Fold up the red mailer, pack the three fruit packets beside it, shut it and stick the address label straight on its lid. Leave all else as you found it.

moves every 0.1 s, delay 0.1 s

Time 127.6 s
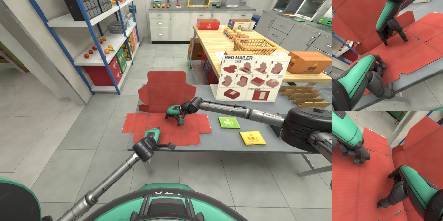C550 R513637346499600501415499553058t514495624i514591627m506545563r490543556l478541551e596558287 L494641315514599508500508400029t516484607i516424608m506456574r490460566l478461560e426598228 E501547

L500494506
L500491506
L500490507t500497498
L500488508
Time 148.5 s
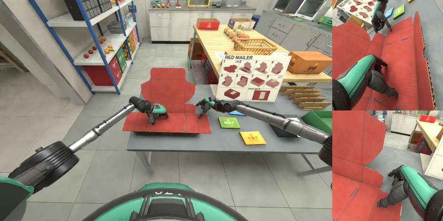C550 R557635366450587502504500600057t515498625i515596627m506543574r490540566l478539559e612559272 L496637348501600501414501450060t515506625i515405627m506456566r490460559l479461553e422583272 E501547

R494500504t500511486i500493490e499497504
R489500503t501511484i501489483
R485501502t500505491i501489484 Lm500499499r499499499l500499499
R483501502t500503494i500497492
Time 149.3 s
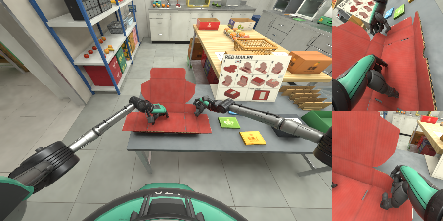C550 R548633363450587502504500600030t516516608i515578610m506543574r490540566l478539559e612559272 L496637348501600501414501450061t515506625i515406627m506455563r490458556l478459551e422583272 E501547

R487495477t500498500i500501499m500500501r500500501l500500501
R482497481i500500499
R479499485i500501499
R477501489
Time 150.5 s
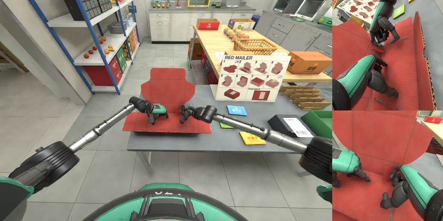C550 R524633351450587502504500600029t516516607i516577607m506543575r490540566l478539560e606569271 L496637348501600501414502450061t515506625i515406627m506455563r490457556l478458551e422583272 E501547

R499501503
R506497496
R512494492
R517494491
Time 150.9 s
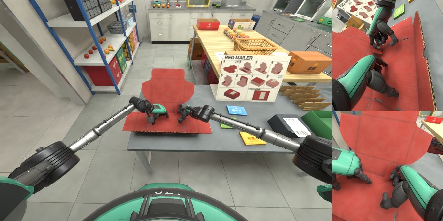C550 R523634353450587502504500600029t516516607i516577607m506544575r490540566l478539560e606569271 L496637348501600501414501450061t515506625i515406627m506455563r490457556l478458551e422583272 E501547

R518495493
R518497496
R516499499
R513501501
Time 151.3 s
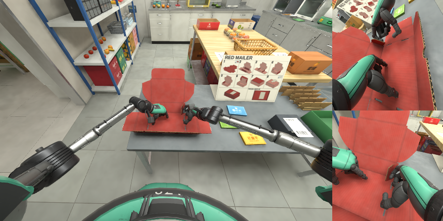C550 R530631349450587502504500600029t516516607i516577607m506544575r490540566l478539560e612566267 L496637348501600501414501450061t515506625i515406627m506455563r490457556l478458551e422583272 E501547

R511501503
R509501504
R508501504
R508501504
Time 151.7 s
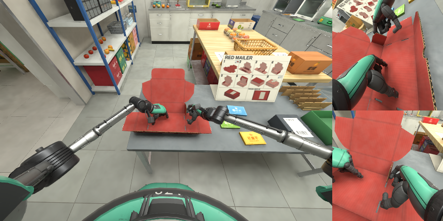C550 R535630349450587502504500600029t516516607i516577607m506544575r490540566l478539560e614563265 L496637348501600501414501450061t515506625i515406627m506455563r490457556l478458551e422583272 E501547

R510501504
R513501504
R520499503
R531495498
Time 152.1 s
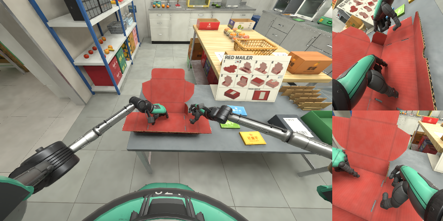C550 R540630349450587502504500600029t516516607i516577607m506544575r490540566l478539560e616562264 L496637348501600501414501450061t515506625i515406627m506455563r490457556l478458551e422583272 E501547

R534493493
R522497495
hold
R500502503
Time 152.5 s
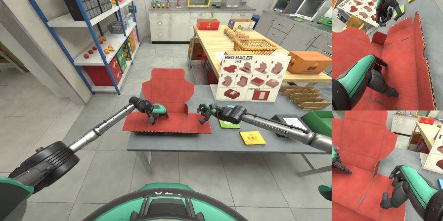C550 R551628347450587502504500600029t516516607i516577607m506544575r490540566l478539560e622555259 L496637348501600501414501450061t515506625i515406627m506455563r490457556l478458551e422583272 E501547

hold
hold
hold
L497521498
R500502504e500497503
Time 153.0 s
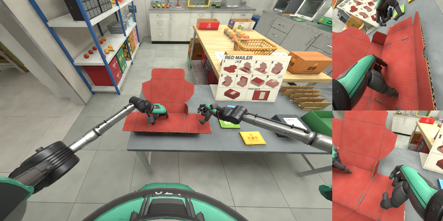C550 R551628347450587502504500600029t516516607i516577607m506544575r490540566l478539560e622555259 L496637348501600501414502450061t515506625i515406627m506455563r490457556l478458551e422583272 E501547

R500503505
hold
hold
hold
R505505484500500501500t500502499i500496500
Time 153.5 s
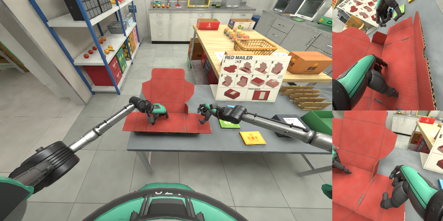C550 R551628347450587502504500600029t516516607i516577607m506544575r490540566l478539560e622555260 L496637348501600501414502450061t515506625i515406627m506455563r490457556l478458551e422583272 E501547

R511509465500500503500t501508499i501491500
R514512457500500504500t502513499i502488500
R511511459499500504500i501489500 L497521497
R503512465499499505500t501507500i501495500
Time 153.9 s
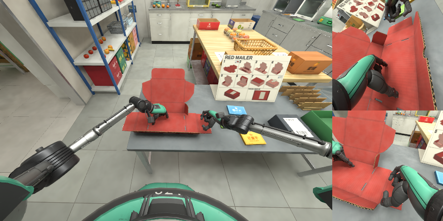C550 R555630335447585503504499600018t517523606i517569607m506544575r490540566l478539560e626552251 L496637348501600501414502450061t515506625i515406627m506455563r490457556l478458551e422583272 E501547

R494512474500499506500i500497500
R486509487t500500501i500499500
R481504497499500502500t500499499i501493498m500500499r500500499l501500499
R481502503t500499500i500499500m500500499r499500500l501500500
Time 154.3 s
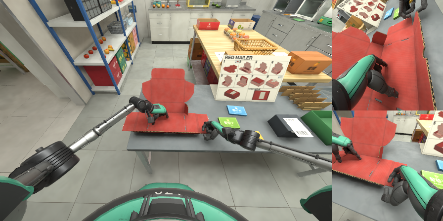C550 R553634323442581502503499600008t518530607i518563608m506543575r490540566l478539560e628553243 L496637348501600501414502450061t515506625i515406627m506455563r490457556l478458551e422583272 E501547

R482501505t500502499i500498500
R488498511500500499500t500502500i500503501m500500501
R494496518500500497500
R495495525499500495500r501500500
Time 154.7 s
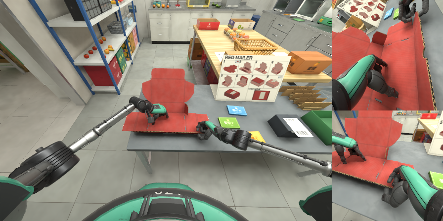C550 R547634323441581502503500600007t518530606i518561607m506543574r490540566l479539560e626557245 L496637348501600501414502450061t515506625i515406627m506455563r490457556l478458551e422583272 E501547

R490496528499500494500
R485499527499500492500e488509524
R480501524499500491500t500501500
R477502521500500491500
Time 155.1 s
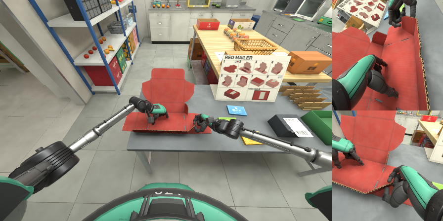C550 R543632334449586501503500600007t517531606i518563608m506543575r490540566l479539560e622560253 L496637348501600501414502450061t515506625i515406627m506455563r490457556l478458551e422583272 E501547

R475503515500500493500i499499500
R473503509500501496500t503501501
R472503505t507500501i500495497
R472504500t511499502
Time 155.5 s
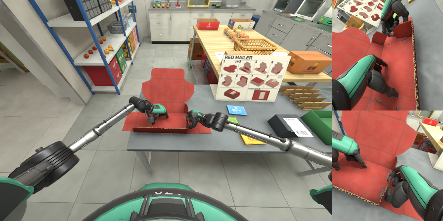C550 R533633339458591501503500600007t509532604i518566611m506543575r491540566l479539560e615566261 L496637348501600501414502450061t515506625i515406627m506455563r490457556l478458551e422583272 E501547

R472506495t515499503i500494495
R473508489t518498506i500494495
R482509488t509500502i500499500
R492506493i500501501
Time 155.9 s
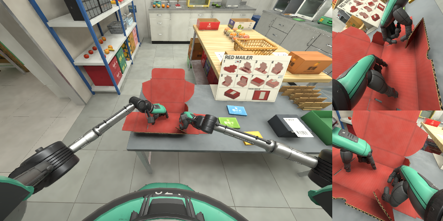C550 R523634337458591501503500600005t520532606i518561606m506543575r491540566l479539560e610572262 L496637348501600501414502450060t514506625i515407627m506455563r490457556l478458551e422583272 E501547

R499503499t502499500
R506499508i500501501e503494504
R511496514
R517495515t499499500
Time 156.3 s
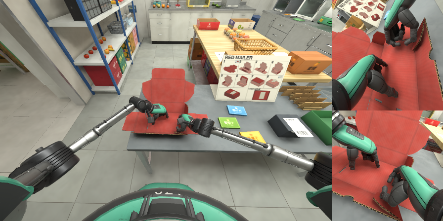C550 R522635335458591502504499600006t524532607i518562608m506543575r491540566l479539560e609572262 L496637348501600501414502450060t514506625i515407627m506455563r490457556l478458551e422583272 E501547

R520496513t498499500
R520498509t496499500
R517500506t494500500
R514501504
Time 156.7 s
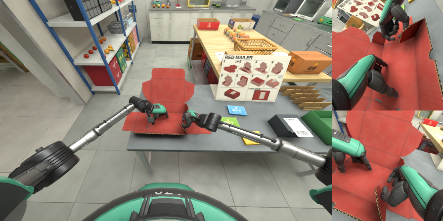C550 R529633339458591502504499600007t522531607i518562608m506543575r491540566l479539560e613568262 L496637348501600501414502450060t514506625i515407627m506455563r490457556l478458551e422583272 E501547

R512501503t497500499
R510501501t499500499
R508502500
R508503500
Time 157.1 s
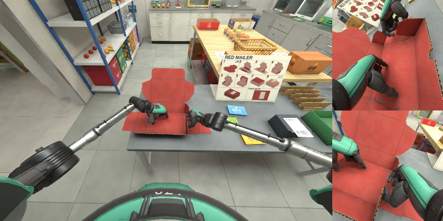C550 R535633340458591502504499600006t517531606i518562608m506543575r491540566l479539560e616566260 L496637348501600501414502450060t514506625i515407627m506455563r490457556l478458551e422583272 E501547

R509502500
R512501499499500503500
R517499500499500506500
R528495506500500506500
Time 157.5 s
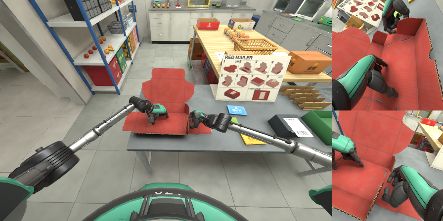C550 R538633339458591502504499600007t517531606i518562608m506543575r491540566l479539560e618563258 L496637348501600501414502450060t514506625i515407627m506455563r490457556l478458551e422583272 E501547

R535491511500500505500
R525493510
R510498506
hold
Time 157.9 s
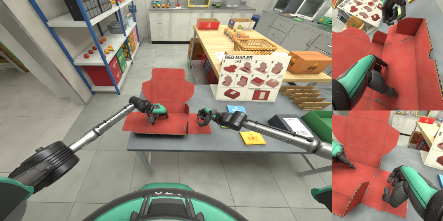C550 R550630341451587502504500600007t517531606i518562608m506543575r491540566l479539560e623556255 L496637348501600501414502450060t514506625i515407627m506455563r490457556l478458551e422583272 E501547

hold
hold
hold
R504500503500492497500t500495500i499506499
R510498503501485494500t499490501i498511499
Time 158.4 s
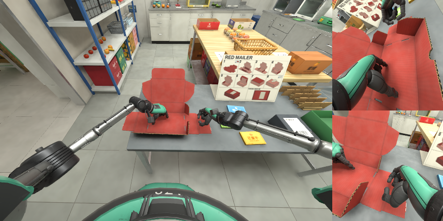C550 R551629341450587502504500600007t517531606i518562608m506543575r491540566l479539560e623556255 L496637348501600501414502450060t514506625i515407627m506455563r490457556l478458551e422583272 E501547

R514496505501483493500t498487501i498513500
R514497504501483493500e502482509
R513497504501483493500t499495500
R513496503501483493500
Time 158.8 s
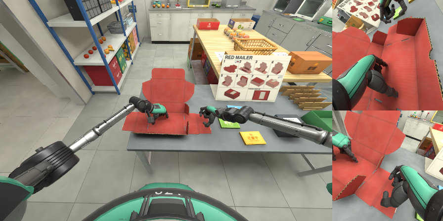C550 R556628341459591493481499598025t516519607i516575608m506543575r491540566l479539560e625549258 L496637348501600501414502450060t514506625i515407627m506455563r490457556l478458551e422583272 E501547

R512497502501482493500
R512497504502482493500
R508501504504483495500t501500500
R503504503507483496500
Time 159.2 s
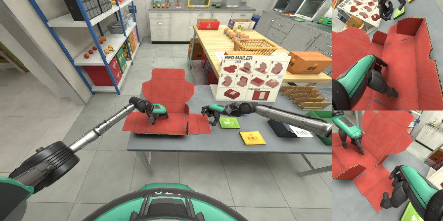C550 R562626341472595487456499590027t516517607i516576608m506543575r491540566l479539560e625547260 L496637348501600501414502450060t514506625i515407627m506455563r490457556l478458551e422583272 E501547

R501507502508483496500
R501507503508483496500
R501507503508483497500
R501508503509483497500
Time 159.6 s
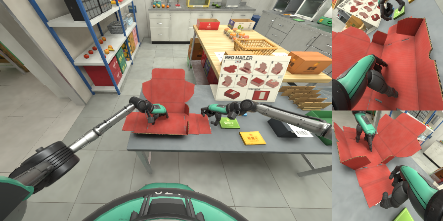C550 R563628341479597491438494578027t516517607i516576608m506543575r491540566l479539560e623550260 L496637348501600501414502450060t514506625i515407627m506455563r490457556l478458551e422583272 E501547

R501507503509483497500
R502507503508484496500
R502507503508484496500
R502508503508483496500
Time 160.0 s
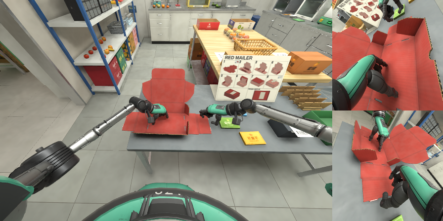C550 R564630342485599500420488559027t516517607i516576608m506543575r491540566l479539560e622553261 L496637348501600501414502450060t514506625i515407627m506455563r490457556l478458551e422583272 E501547

R501508502508483497500e497504504
R502508502508483497500
R502507503509483497500
R502506503509484496500
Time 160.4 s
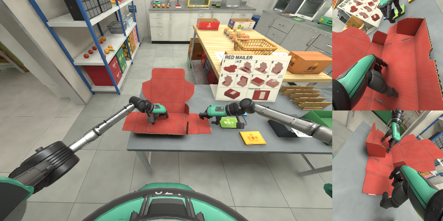C550 R565633342489599510406486532027t516517607i516576608m506543575r491540566l479539560e621555262 L496637348501600501414502450060t514506625i515407627m506455563r490457556l478458551e422583272 E501547

R502507502508484496500
R502508503507484497500
R500513503504490498500
R498517503
